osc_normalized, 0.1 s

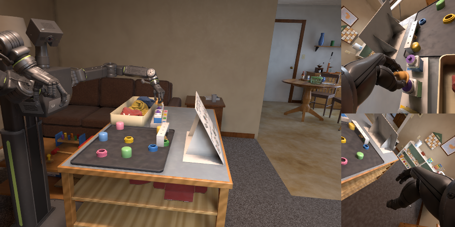R 384 -472 333, 0 0 -100, 96 29 0, 56, tips 13 5 105, 20 74 105, 5 74 105, -9 34 55, -18 33 50. L 588 400 155, 0 -1 -100, -73 69 0, 20, tips 13 -22 104, 20 -55 106, 5 -55 105, -8 -35 47, -18 -35 42. Base. Camera 839 -1154 521, -10 96 -27, 99 11 4

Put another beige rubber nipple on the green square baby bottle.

[0.000, 0.000, 0.000, 0.000, 0.000, 0.000, -0.40, 0.000, 0.000, 0.000, 0.000, 0.000, 0.000, 0.000, 0.000, 0.000, 0.000, 0.000, 0.000, 0.000, 0.000, 0.000, 0.000, 0.006, -0.019, 0.000, 0.000, 0.000, 0.86, 0.000, 0.000, 0.000, 0.000, 0.000, 0.000, 0.000, 0.000, 0.000, 0.000, 0.000, 0.000, 0.000, 0.000, 0.000, 0.000, 0.000, 0.000]
